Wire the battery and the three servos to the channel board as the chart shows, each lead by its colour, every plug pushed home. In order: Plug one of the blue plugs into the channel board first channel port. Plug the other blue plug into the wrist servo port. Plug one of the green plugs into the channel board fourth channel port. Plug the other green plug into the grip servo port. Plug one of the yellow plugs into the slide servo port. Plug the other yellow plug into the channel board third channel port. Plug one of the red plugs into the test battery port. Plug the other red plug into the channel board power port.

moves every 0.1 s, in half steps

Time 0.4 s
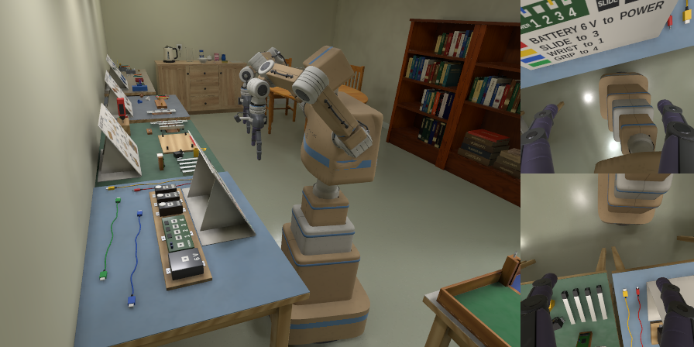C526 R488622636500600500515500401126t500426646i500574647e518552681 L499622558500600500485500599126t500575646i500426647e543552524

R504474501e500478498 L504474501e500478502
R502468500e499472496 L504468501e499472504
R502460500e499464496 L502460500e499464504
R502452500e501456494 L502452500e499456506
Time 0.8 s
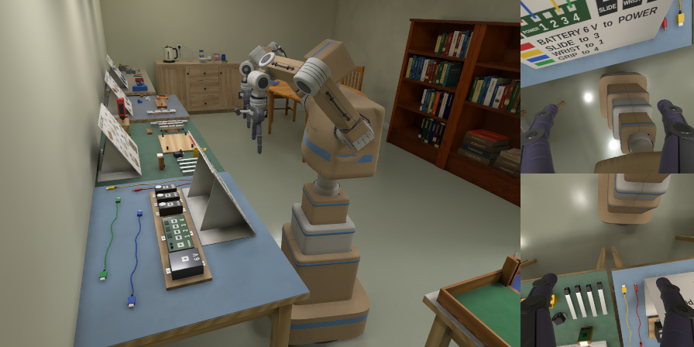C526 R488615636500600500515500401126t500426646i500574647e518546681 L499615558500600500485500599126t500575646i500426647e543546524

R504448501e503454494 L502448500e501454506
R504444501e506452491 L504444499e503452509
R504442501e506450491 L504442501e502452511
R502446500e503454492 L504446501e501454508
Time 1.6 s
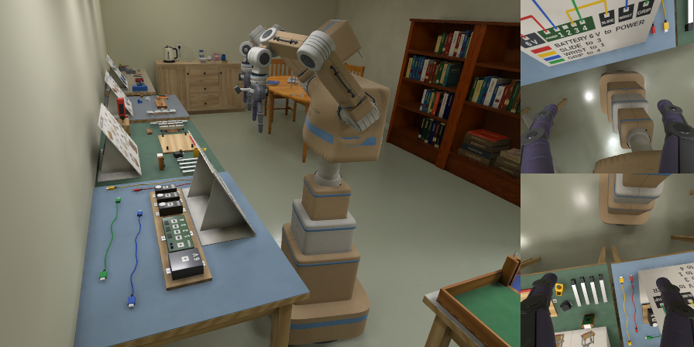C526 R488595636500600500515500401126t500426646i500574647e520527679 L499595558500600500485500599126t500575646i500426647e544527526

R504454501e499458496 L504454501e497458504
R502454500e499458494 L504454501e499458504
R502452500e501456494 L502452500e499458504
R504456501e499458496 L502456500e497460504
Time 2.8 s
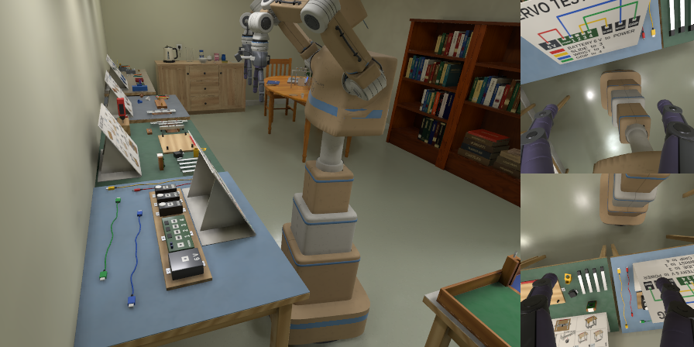C526 R488567636500600500515500401126t500426646i500574647e521499679 L499567558500600500485500599126t500575646i500426647e545499527

R504454501e499458496 L504454499e498458502
R504456501e499460496 L504456501e497460504
R504456501e499458496 L504456501e497458506
R504454501e499458496 L502454500e497458504
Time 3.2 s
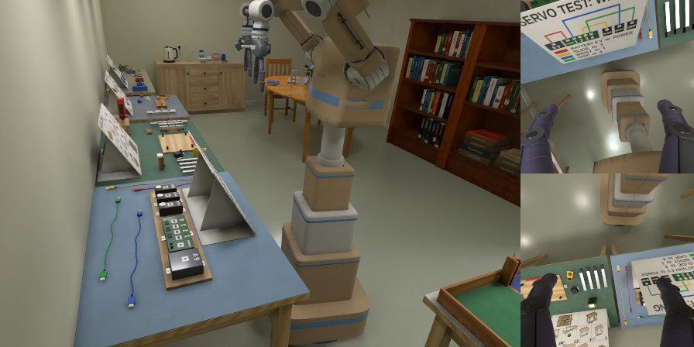C526 R488559636500600500515500401126t500426646i500574647e521490679 L499558558500600500485500599126t500575646i500426647e545490527

R504454501e499458496 L504454501e495458503
R504454501e499458496 L504454501e497458504
R504456501e499460496 L504456501e497458504
R504454501e499458496 L504456501e497458504
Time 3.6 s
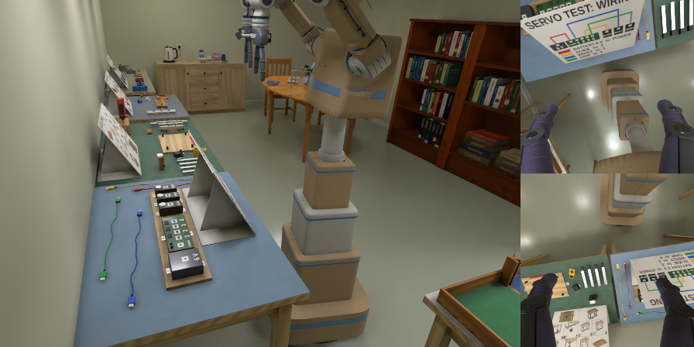C526 R488550636500600500515500401126t500426646i500574647e521481679 L499549558500600500485500599126t500575646i500426647e545481527

R502454500e497458495 L504454501e495458503
R502454500e499458494 L504452501e497458504
R504456501e499458496 L502454500e497460504
R504458501e496460497 L502460500e496462501
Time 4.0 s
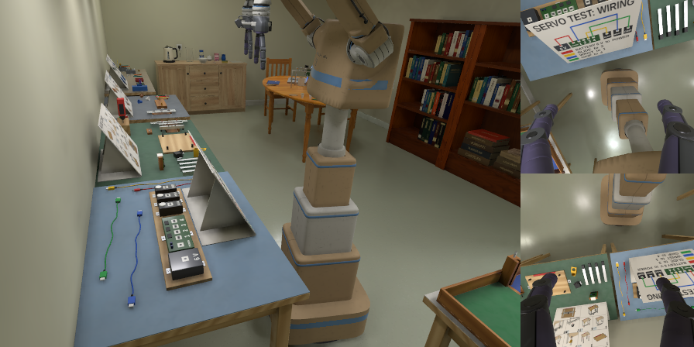C526 R488541636500600500515500401126t500426646i500574647e521472679 L499540558500600500485500599126t500575646i500426647e545472527

R504464501e492464499 L504466501e492464497
R504474501e492472499 L504474501e494470497
R504480501 L504480501
R504488501e499492496 L504488499e497492504
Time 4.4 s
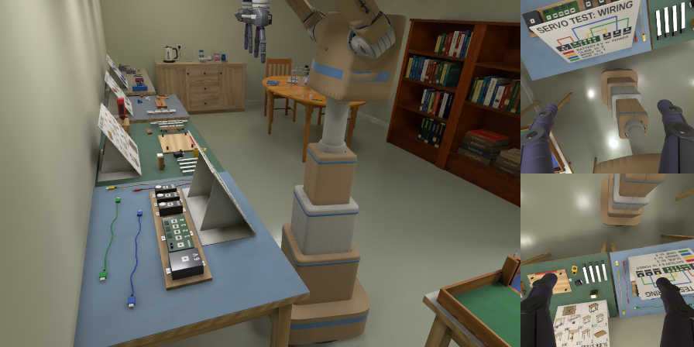C526 R488536636500600500515500401126t500426646i500574647e520466680 L499536558500600500485500599126t500575646i500426647e544466526

hold
hold
hold
hold
hold
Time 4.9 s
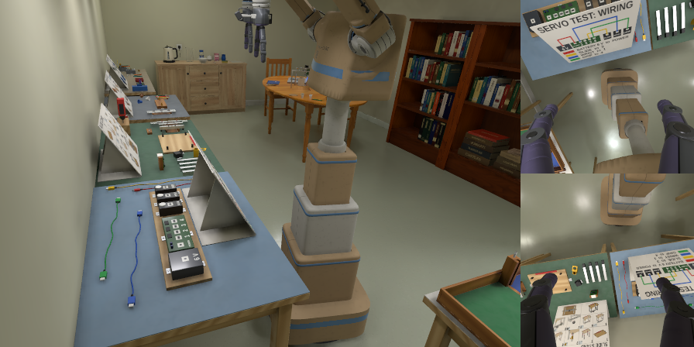C526 R488536636500600500515500401126t500426646i500574647e520466680 L499535558500600500485500599126t500575646i500426647e544465526

B503502501
B508506503
B513510506
B518515509
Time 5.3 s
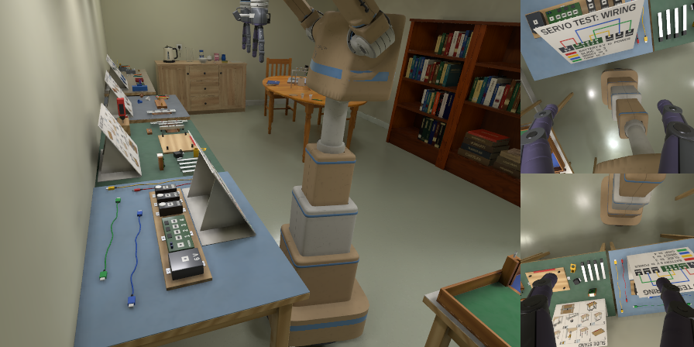C526 R485536632500600500516500401126t500426646i500574647e517466676 L497535555500600500484500599126t500575646i500426647e542465523

B524519511
B529523513
B533526514
B536529516
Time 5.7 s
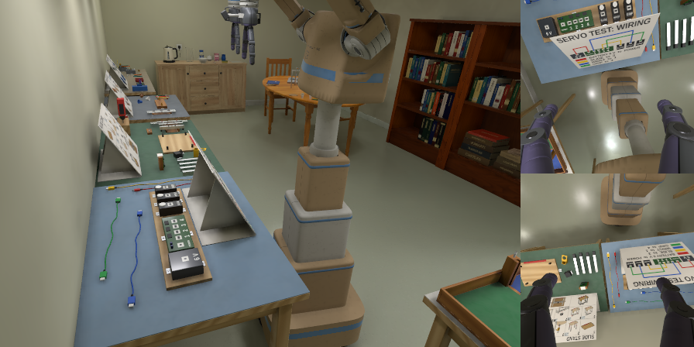C526 R474536616500600500520500402126t500426646i500574647e505466663 L488535539500600500480500598126t500575646i500426647e536465511

B539530517
B541532518
B543534519
B543535520
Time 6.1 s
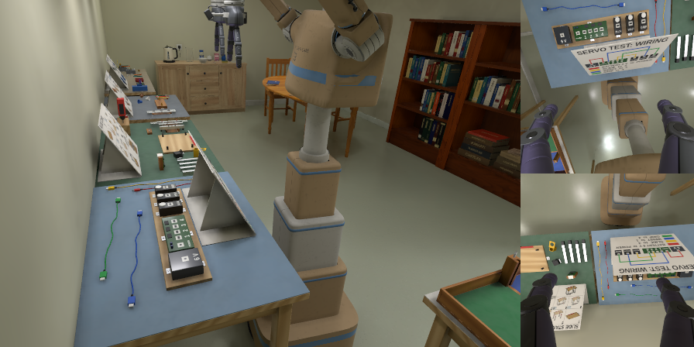C526 R459536594500600500525500403126t500426646i500574647e489466644 L478535518500600500475500597126t500575646i500426647e527465493

B543534520
B542533519
B539532517
B537530516
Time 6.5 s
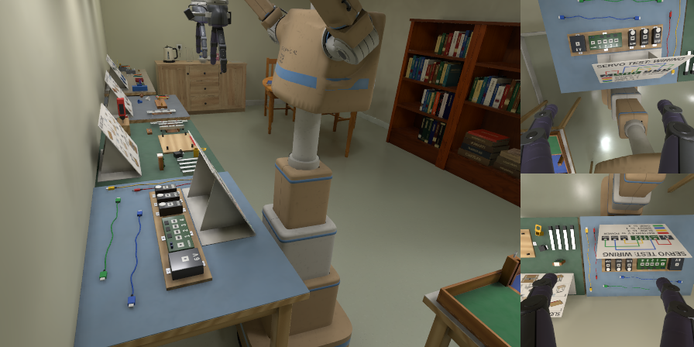C526 R446536571500600500530500405126t500426646i500574647e473465622 L469535496500600500470500595126t500575646i500426647e519465473

B534527515
B531524514
B526520512
B520516509
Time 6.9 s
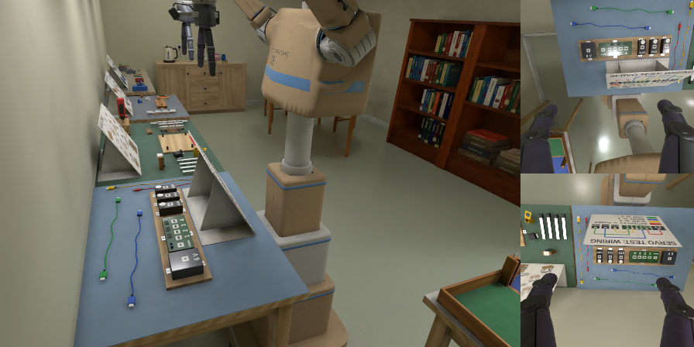C526 R437536554500600500533500406126t500426646i500574647e461465606 L463535480500600500466500594126t500575646i500426647e514465459

B515512506
B510507504
hold
hold
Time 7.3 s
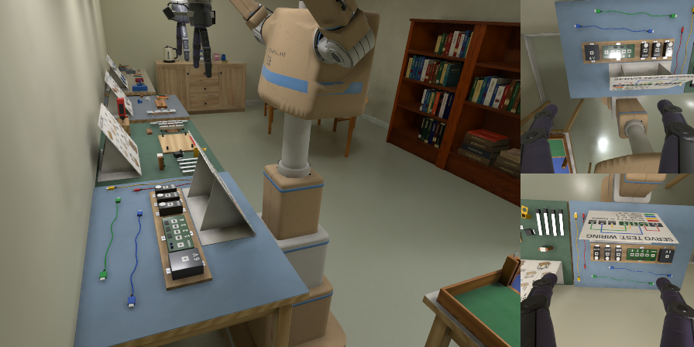C526 R435536550500600500534500406126t500426646i500574647e458465600 L461535476500600500465500594126t500575646i500426647e512465454

hold
hold
hold
hold
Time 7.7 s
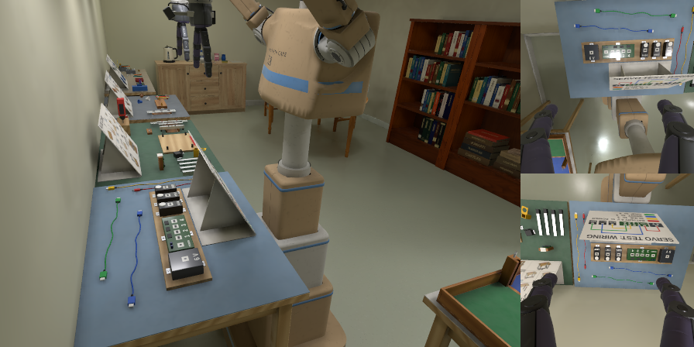C526 R435536551500600500534500406126t500426646i500574647e458465600 L461535477500600500465500594126t500575646i500426647e512465454

B500500502
B500500507
B500500513
B500500521
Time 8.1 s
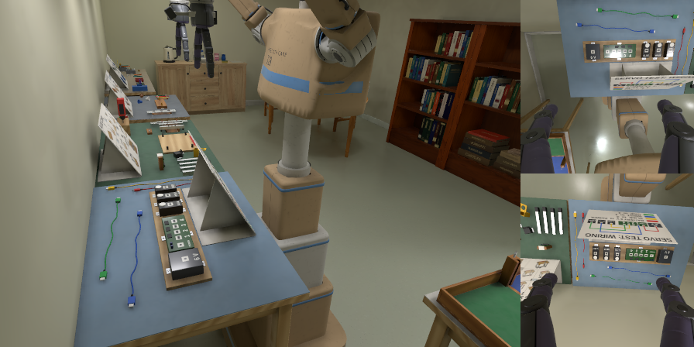C526 R435536548500600500537500407126t500426646i500574647e457465598 L463535475500600500463500593126t500575646i500426647e514465454

B500500528
B500500535
B500500542
B500500548
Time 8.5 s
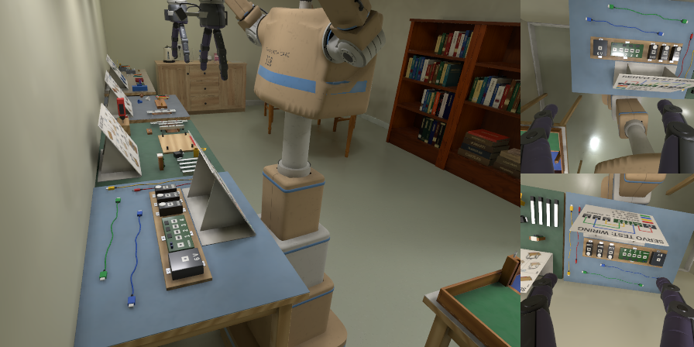C526 R435536537500600500546500411126t500426646i500574647e452465590 L471535467500600500453500588126t500575646i500426647e522465452

B500500555
B500500559
B500500566
B500500570
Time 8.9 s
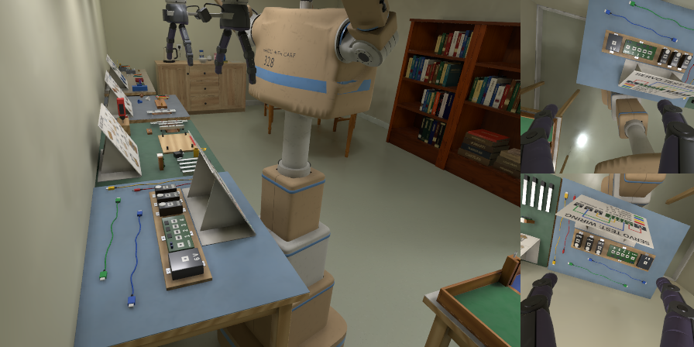C526 R438536520500600500561500421126t500426646i500574647e446465576 L485535457500600500439500579126t500575646i500426647e538465451

B500500575
B500500580
B500500583
B500500585
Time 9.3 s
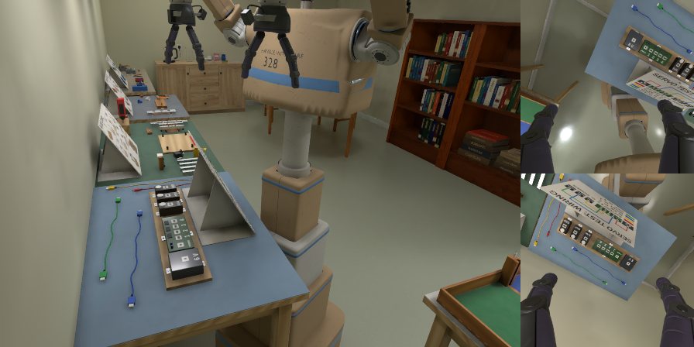C526 R447536498500600500577500436126t500426646i500574647e442465555 L507535448500600500423500563126t500575646i500426647e559465453

B500500587
B500500590
B500500590
B500500591
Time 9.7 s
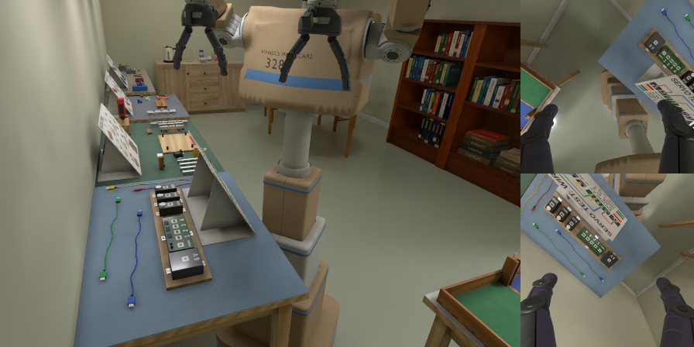C526 R462536477500600500591500458126t500426646i500574647e442465530 L532535443500600500409500542126t500575646i500426647e582465461

B500500590
B500500589
B500500588
B500500587
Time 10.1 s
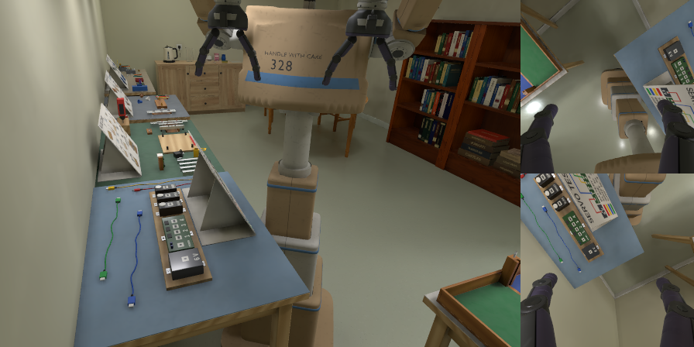C526 R482536460500600500598500482126t500426646i500574647e449465507 L559535445500600500402500518126t500575646i500426647e602465475

B500500582
B500500580
B500500578
B500500573
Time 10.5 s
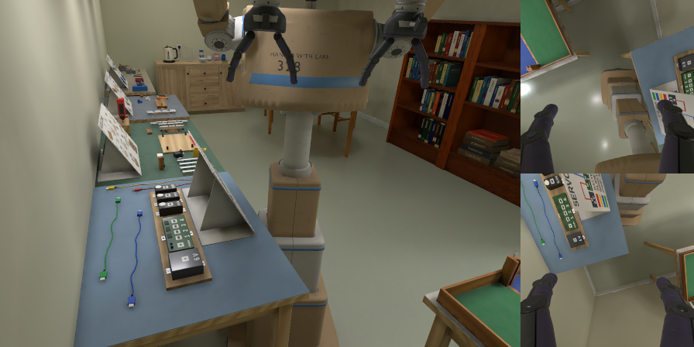C526 R503536449500600500600500505126t500426646i500574647e461465488 L581535452500600500400500495126t500575646i500426647e616465492

B500500567
B500500563
B500500558
B500500551
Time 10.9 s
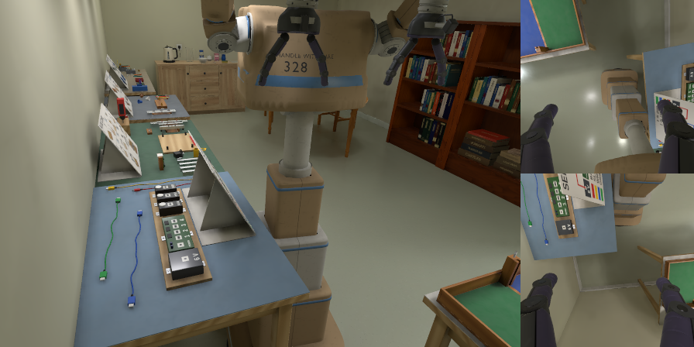C526 R520536445500600500598500522126t500426646i500574647e473465475 L597535461500600500403500478126t500575646i500426647e625465507

B500500546
B500500539
B500500532
B500500525
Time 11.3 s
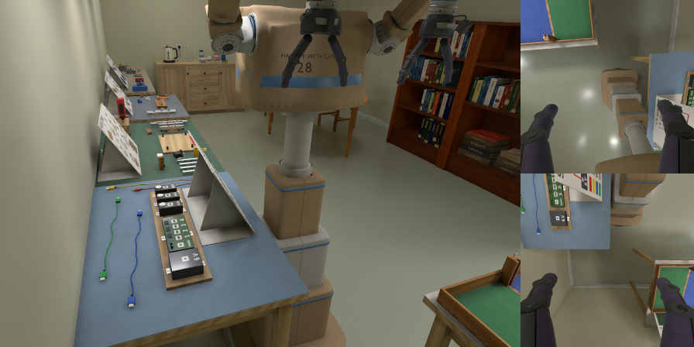C526 R531536444500600500595500532126t500426646i500574647e481465468 L605535468500600500405500467126t500575646i500426647e629465517

B500500519
B500500511
hold
hold
